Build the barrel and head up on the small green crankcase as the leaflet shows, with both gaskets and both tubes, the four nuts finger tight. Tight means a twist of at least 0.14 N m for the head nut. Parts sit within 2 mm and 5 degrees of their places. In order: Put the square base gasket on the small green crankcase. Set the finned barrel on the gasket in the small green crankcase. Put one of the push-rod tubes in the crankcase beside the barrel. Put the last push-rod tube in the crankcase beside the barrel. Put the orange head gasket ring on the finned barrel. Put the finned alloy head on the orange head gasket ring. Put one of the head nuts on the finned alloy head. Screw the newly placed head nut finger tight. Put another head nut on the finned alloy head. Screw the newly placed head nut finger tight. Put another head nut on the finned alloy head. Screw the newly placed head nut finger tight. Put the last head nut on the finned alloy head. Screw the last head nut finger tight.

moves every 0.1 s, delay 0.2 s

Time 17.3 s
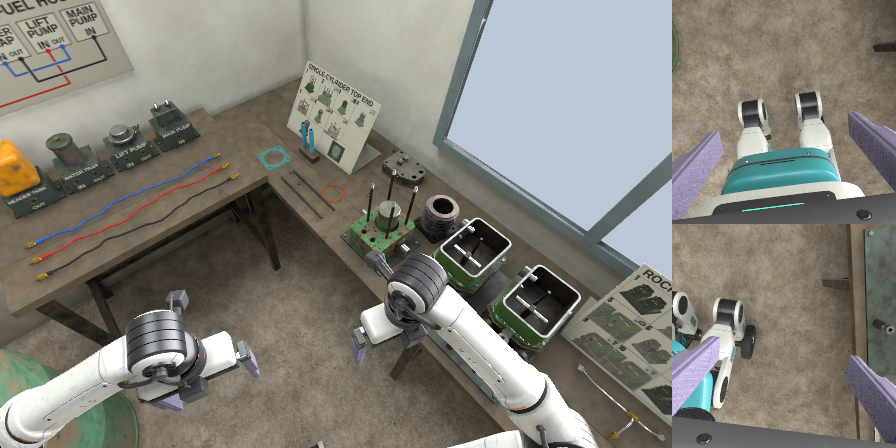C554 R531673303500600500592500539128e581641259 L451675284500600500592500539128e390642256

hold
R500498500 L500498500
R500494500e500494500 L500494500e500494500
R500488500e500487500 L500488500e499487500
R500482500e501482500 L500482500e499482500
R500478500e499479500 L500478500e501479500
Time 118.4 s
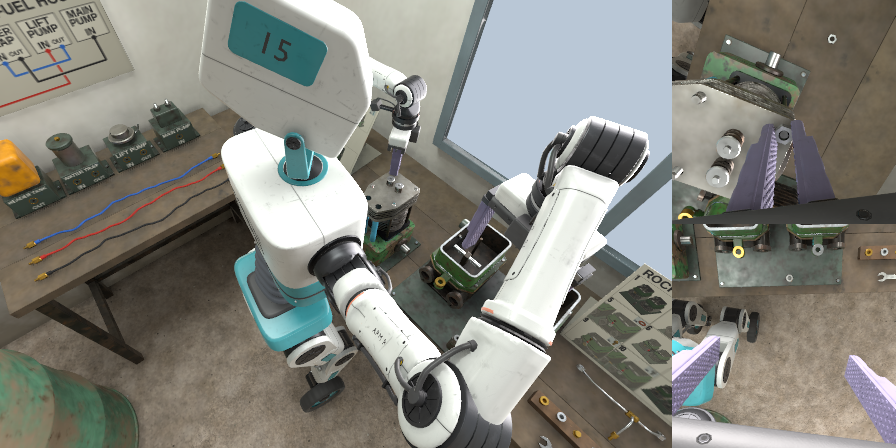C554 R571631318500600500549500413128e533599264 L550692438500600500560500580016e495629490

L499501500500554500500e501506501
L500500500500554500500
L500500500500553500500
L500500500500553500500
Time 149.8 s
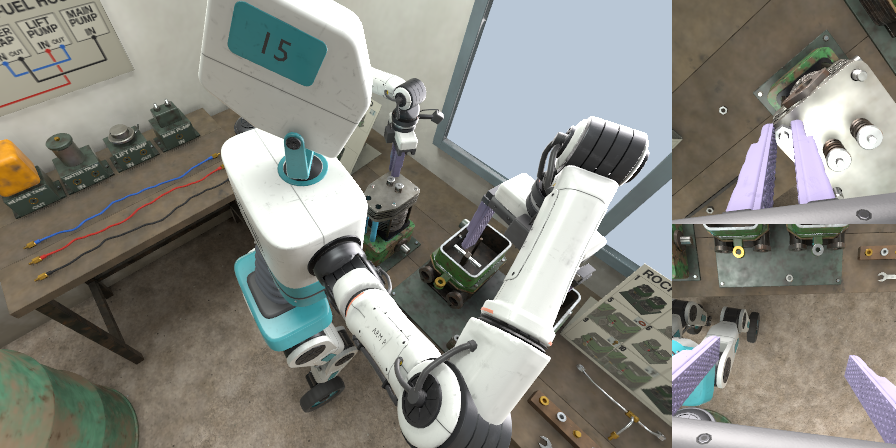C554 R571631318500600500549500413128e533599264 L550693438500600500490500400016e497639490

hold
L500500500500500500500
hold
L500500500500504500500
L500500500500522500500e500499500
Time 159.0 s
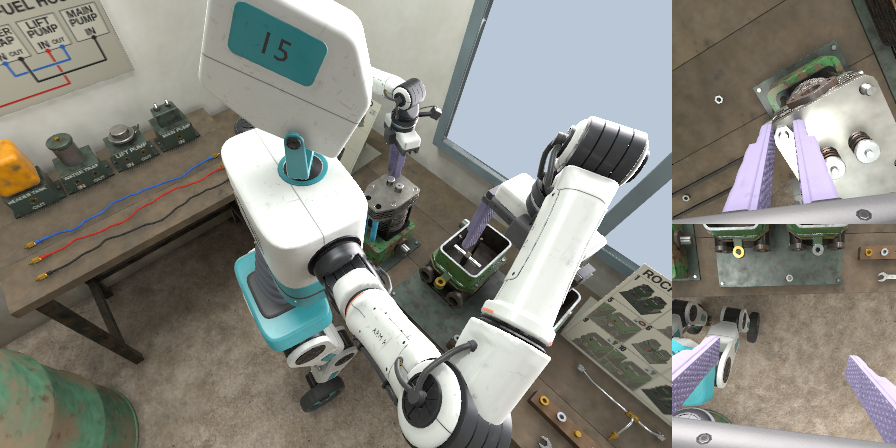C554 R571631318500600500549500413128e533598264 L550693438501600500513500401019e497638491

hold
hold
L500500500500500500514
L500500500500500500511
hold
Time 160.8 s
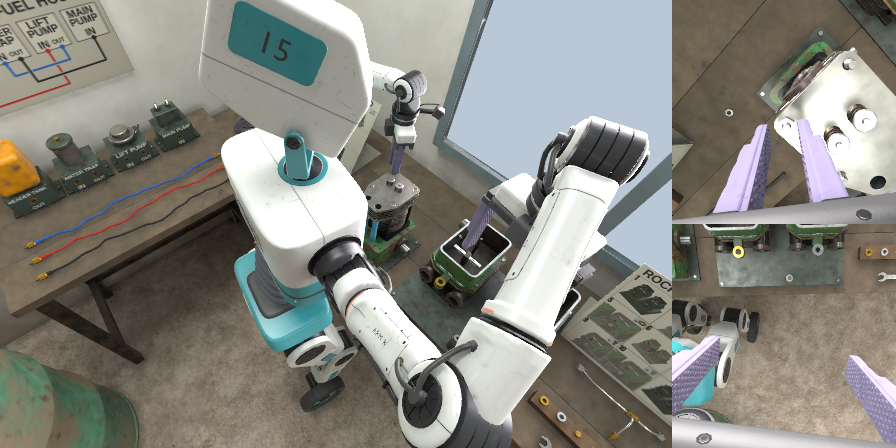C554 R572631318500600500549500413128e533598264 L546686443500600500506500400028e495636492

L471516537500493500500
L471524536500494500500
L471527534500494501500e455514514
L470529531500493501500e455512510
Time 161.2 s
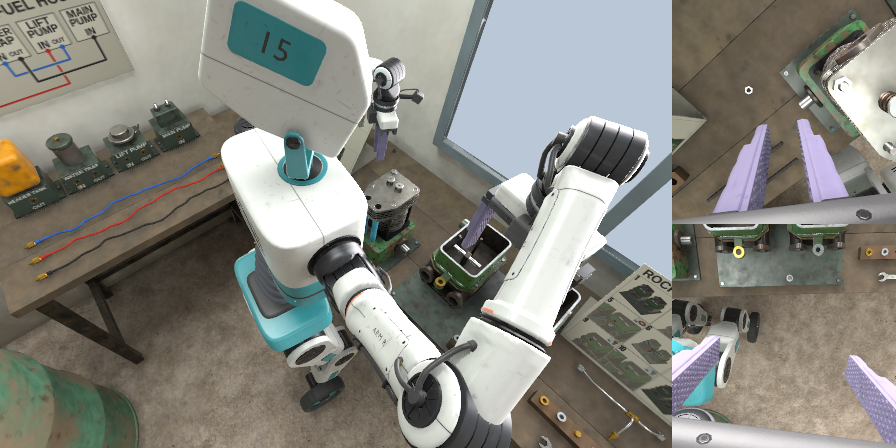C554 R571631318500600500549500413128e533599264 L535692457501600500515500401028e476641501

L469530529500493500500e452511507
L468531527501493500500
L467532525501493501500
L466532523500494501500
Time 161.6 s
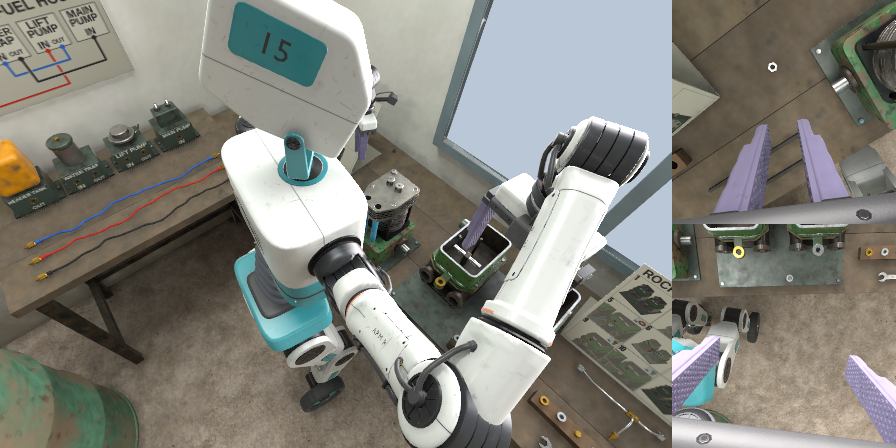C554 R571631318500600500549500413128e533599264 L520707471500600500527500404028e455646504

L465533521500494500500
L464533519500493500500
L464533516500493500500
L463532514501493500500
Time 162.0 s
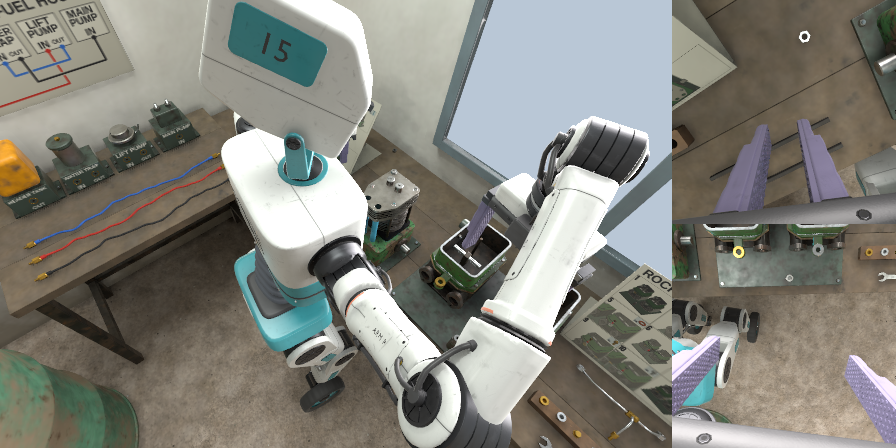C554 R571631318500600500549500413128e533599264 L505722480500600500536500407028e435650501

L462533513501493500500
L461533512500493500500
L461533510500493500500
L462533509500494500500
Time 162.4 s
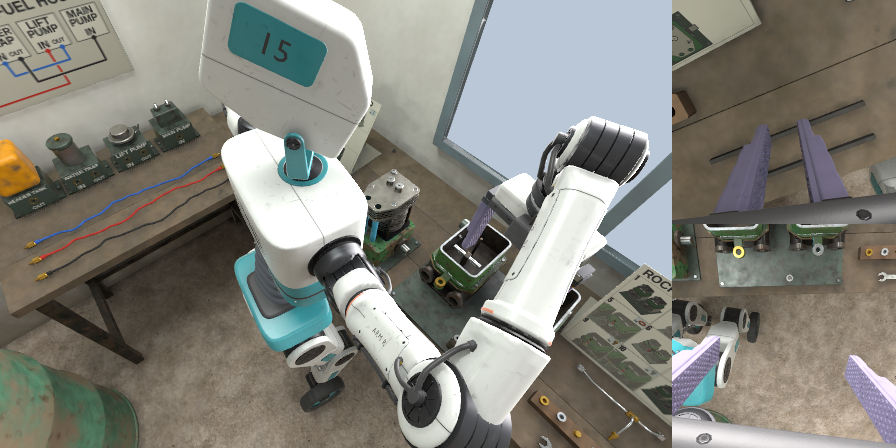C554 R571631318500600500549500413128e533599264 L490734485500600500545500411028e418648495

L463532508500494500500
L468530506500494500500
L474526505501495500500
L482520504501496500500
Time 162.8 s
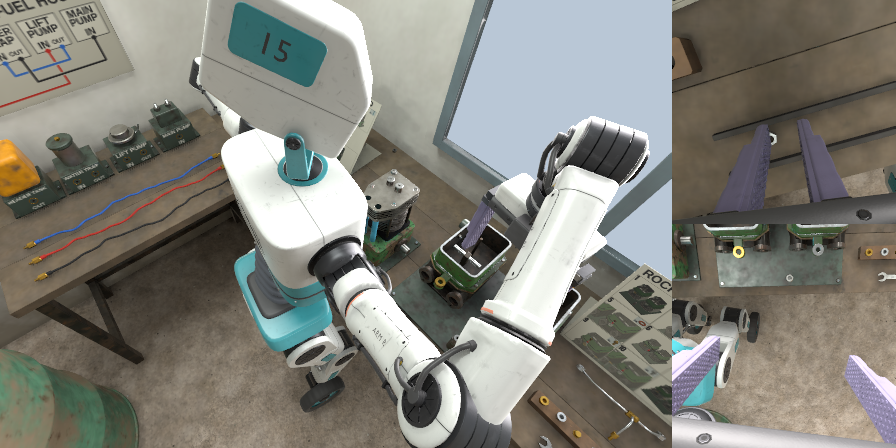C554 R571631318500600500549500413128e533599264 L474749489500600499553499415028e408645489

L489514503
L495508501500499501500
hold
hold
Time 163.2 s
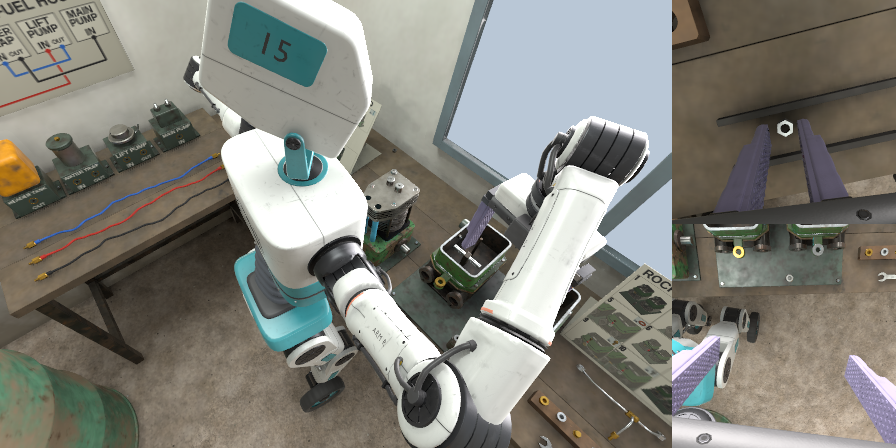C554 R571631318500600500549500413128e533599264 L469755490500600500556500417028e408644488

hold
L500505499
L499511498500501500500
L499514499
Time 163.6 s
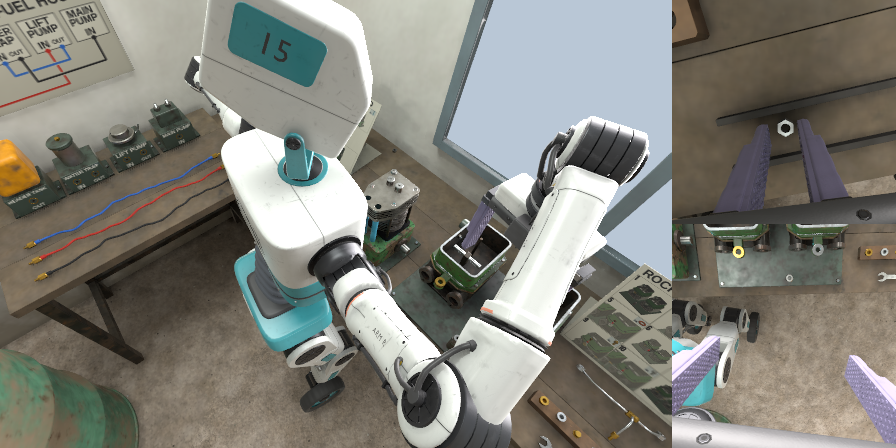C554 R571631318500600500549500413128e533599264 L469756490500600500556500417028e408644489

L500513500
L500508500
hold
hold
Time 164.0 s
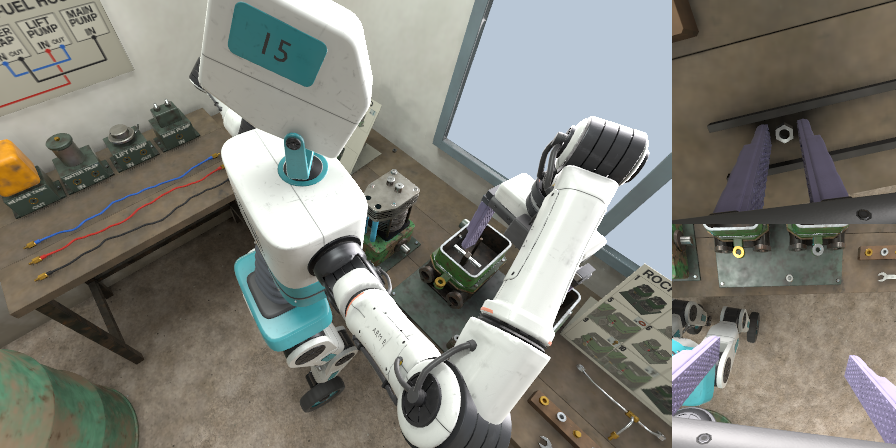C554 R571631318500600500549500413128e533599264 L468761489500600500556500417028e411646491

hold
L500499500500500500472
hold
L500500500
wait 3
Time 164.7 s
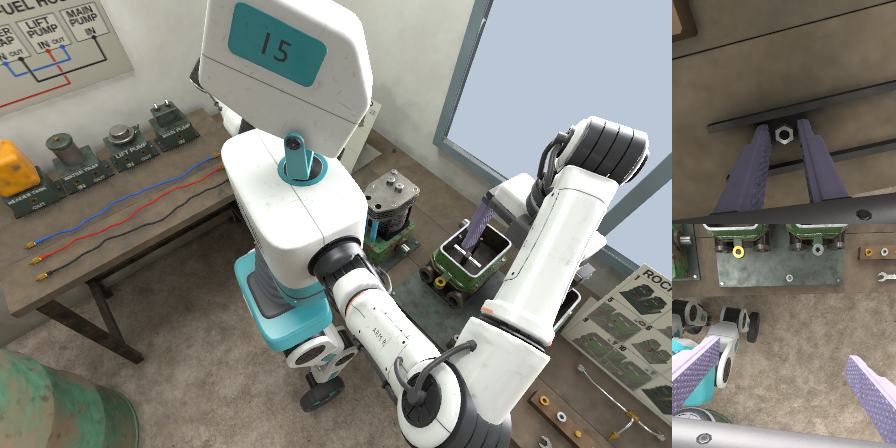C554 R571631318500600500549500413128e533599264 L468761489500600500556500417022e411646491

hold
hold
L501488500500497500500
L503475500500493500500e487497491
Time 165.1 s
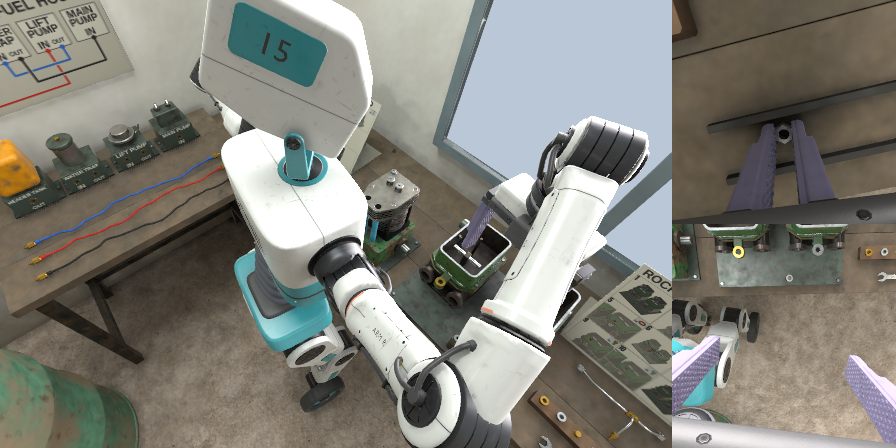C554 R571631318500600500549500413128e533599264 L468761489500600500556500417016e411646491

L510464498500488500500
L518457497500484500500
L525456496500482500500
L531458494499481500500
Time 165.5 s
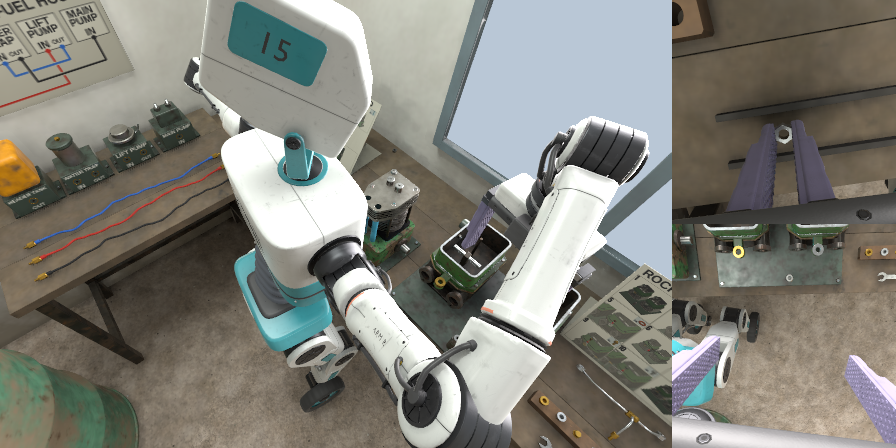C554 R571631318500600500549500413128e533598264 L471749489500600501566501425016e406644487

L535461493499481500500
L538463492500482500500
L541465491500482500500
L542466490499481500500
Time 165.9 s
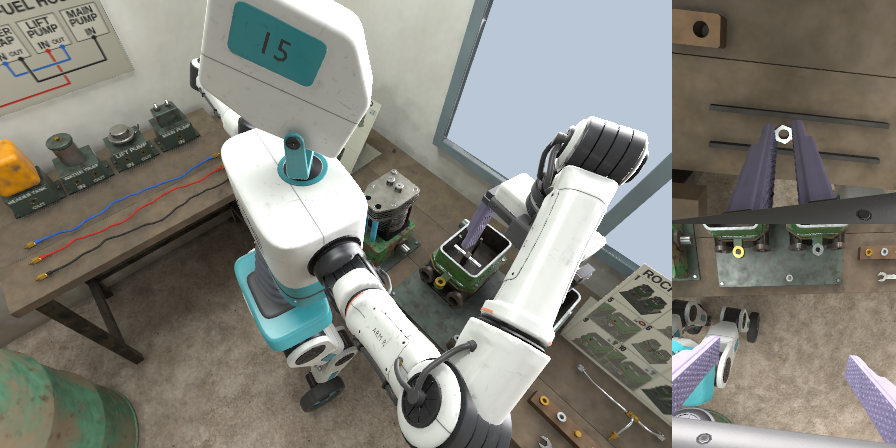C554 R571631318500600500549500413128e533599264 L485731486500600500585500447016e414647492

L542467488499481500500
L541469486500481500500
L540470484500481500500e549496514
Re501498499 L540470482500481500500e550492510
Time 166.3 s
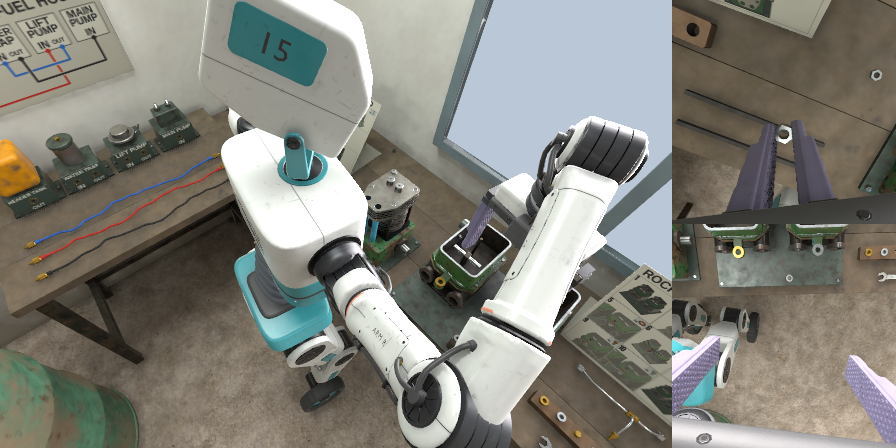C554 R571631318500600500549500413128e533598264 L505714481500600500597500476016e433649501

Re500499500 L539470479500481499500e551491506
L537471475500482499500e549489502
L534471471500482500500e549488499
L532472468500481500500e549487495
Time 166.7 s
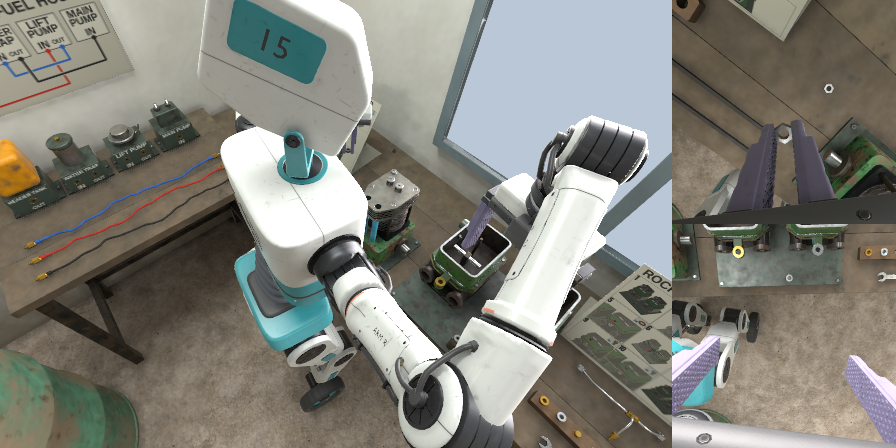C554 R571631318500600500549500413128e533598264 L520703473500600500600500501016e455645504

L529473465500481499500e547486491
L526474462500481499500e544483488
L522475459499481500500e543481484
L519476456499481500500e539479482
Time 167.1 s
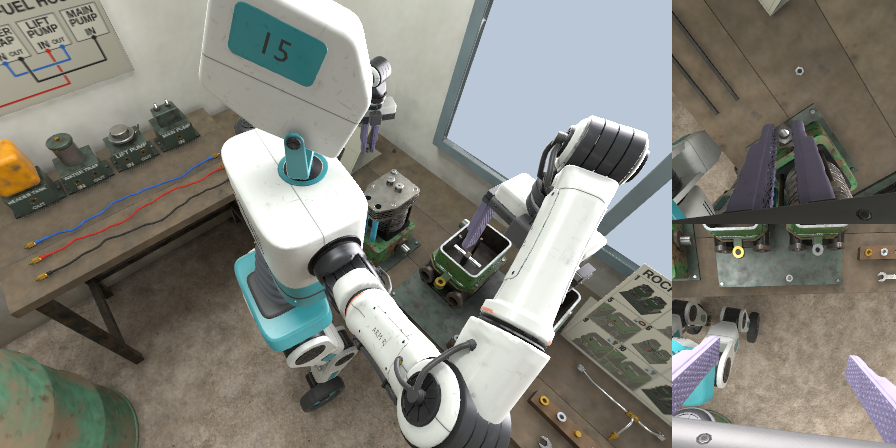C554 R571631318500600500549500413128e533598264 L533690458500600500596500529016e477638500

L516479454500481499500
L514482452500481499500
L511485450499482500500
L509489449499482500500
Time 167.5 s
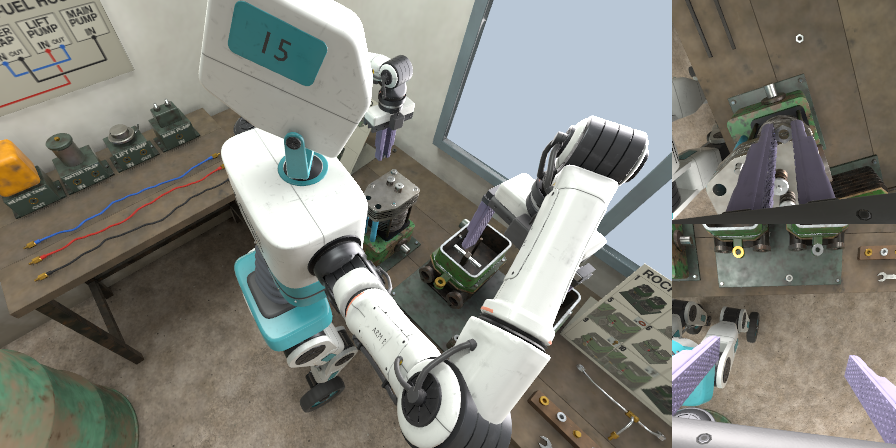C554 R571631318500600500549500413128e533598264 L541680439500600501583500555016e494629491

L508496449500481499500
L507505451500481499500
L505516461499483500500
L503525473499486500500
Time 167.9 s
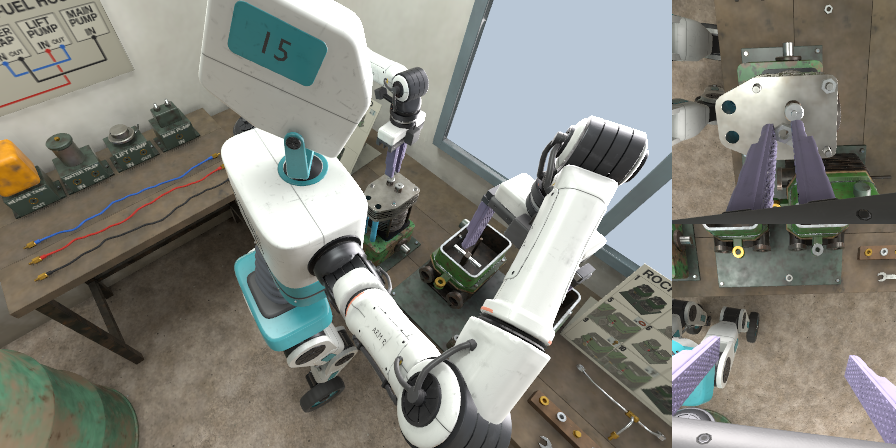C554 R571631318500600500549500413128e533598264 L545677417500600501565499576016e508623477

L502525486499490499500
L500519495499490499500
L500510499499475500500
L500503500500459500500
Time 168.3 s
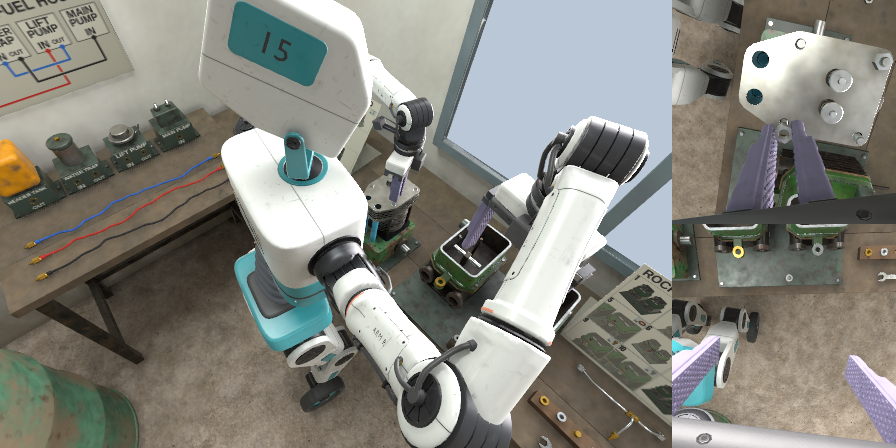C554 R571631318500600500549500413128e533598264 L546687406500600500547500589016e512625473

L500500500500453500500e495485498
L500500500500452500500
L500499501500451500500
L500499501500450500500
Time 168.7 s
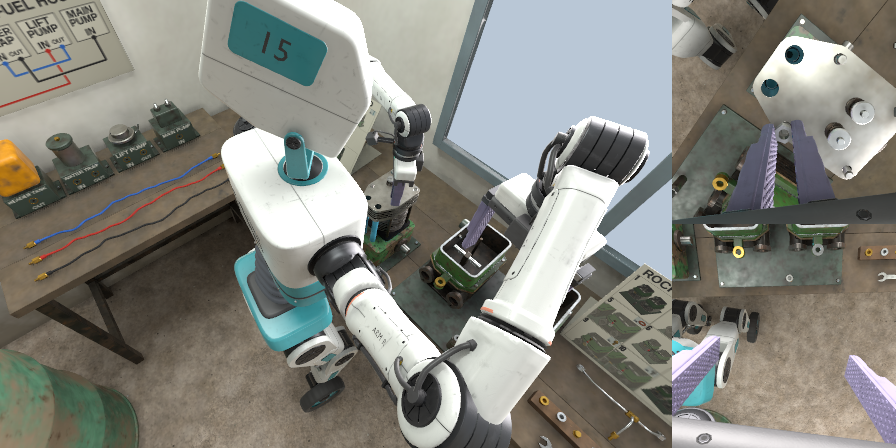C554 R571631318500600500549500413128e533598264 L546688406500600500491500600016e511621472

L500500500500451500500
L500500500500451500500
L500500500500451500500
L500500500500454501500
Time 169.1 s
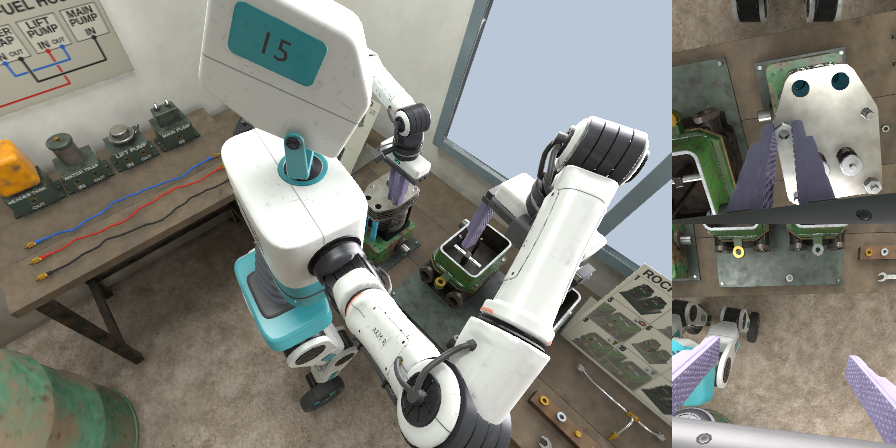C554 R571631318500600500549500413128e533598264 L546688406500600500426500567016e509615471

L500500500500472500500
L500500500500490500500
hold
hold
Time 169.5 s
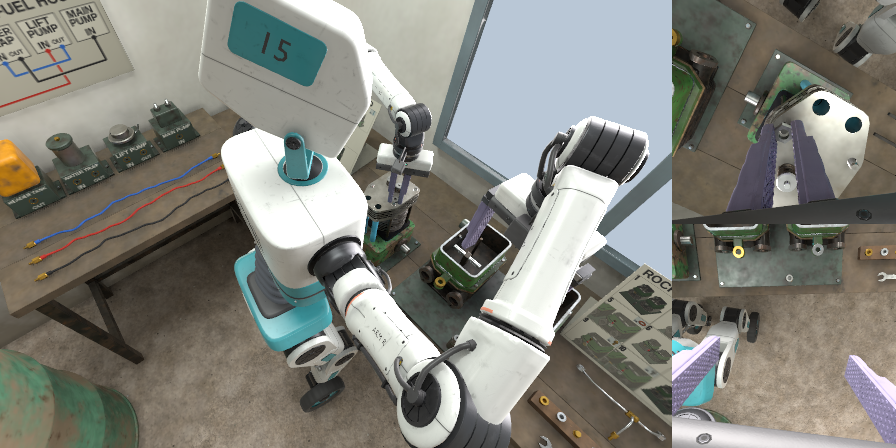C554 R571631318500600500549500413128e533598264 L546688406500600500402500520016e508612470

L500504500
L500508501
L500509501
L500508500
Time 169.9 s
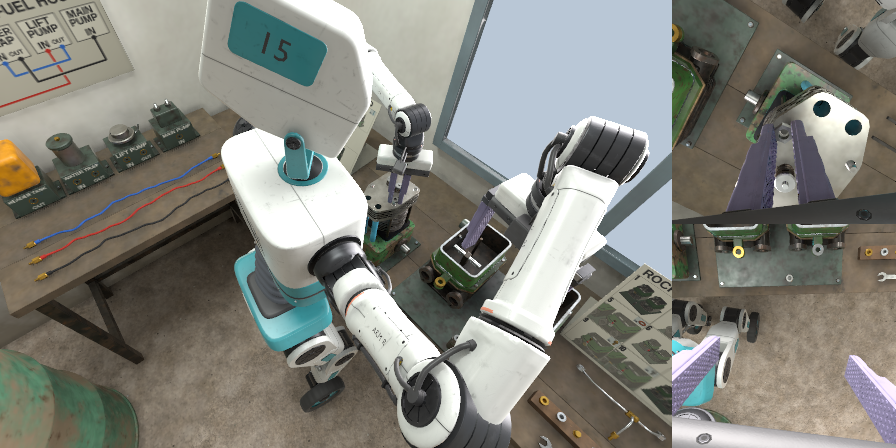C554 R571631318500600500549500413128e533598264 L547689406500600500402500520016e508613471

hold
hold
L500501499500522500500
L500501499500545500500
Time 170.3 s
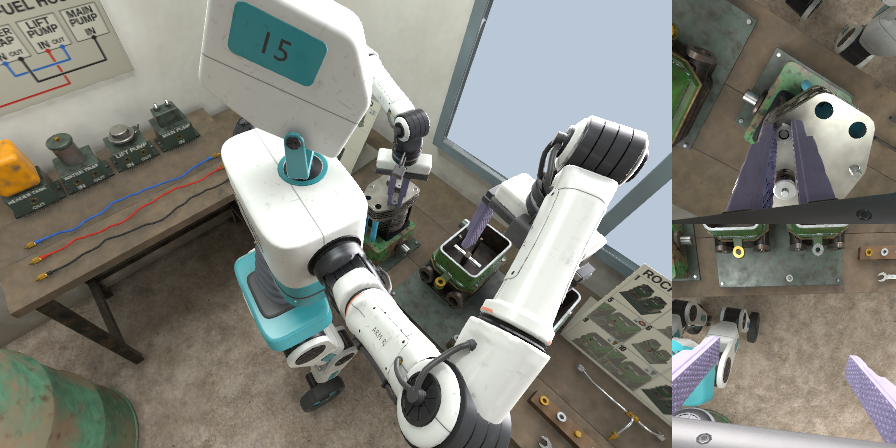C554 R571631318500600500549500413128e533598264 L547692407500600500402500520016e509614471

L499501499499553500500
L499501499499553500500
L499501499500554500500
L499501499500554500500
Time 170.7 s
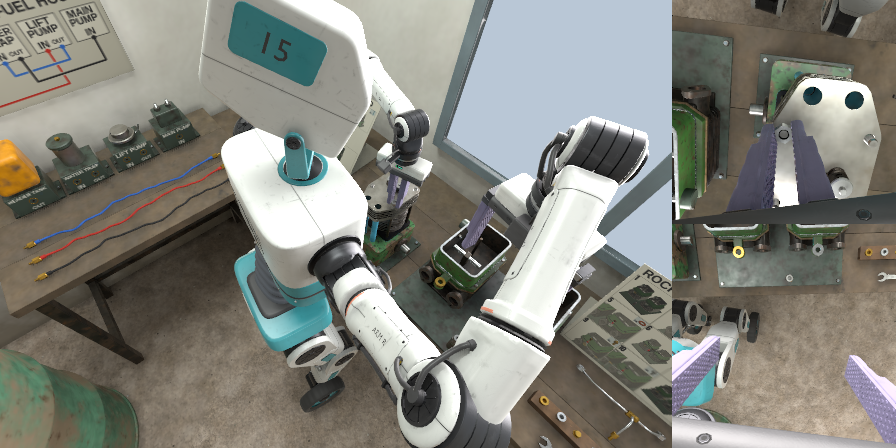C554 R571631318500600500549500413128e533598264 L547692407500600500432500573016e510619472

L499501499500554501500
L499501499500554501500e503510502
L499501500500554500500
L499501500500554500500
